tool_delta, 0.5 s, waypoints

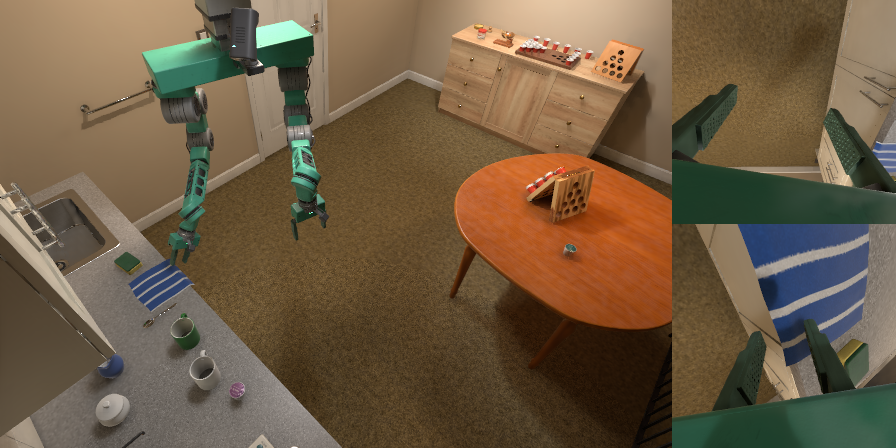R -652 1271 959, -37 85 -38, -58 -53 -62, 45. L -96 1046 939, 0 100 0, -86 0 -52, 104. Base. Camera 1301, 0 73 68, 100 0 0

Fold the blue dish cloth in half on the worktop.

R495470517434501501500 L500500500500500500500 B500500500
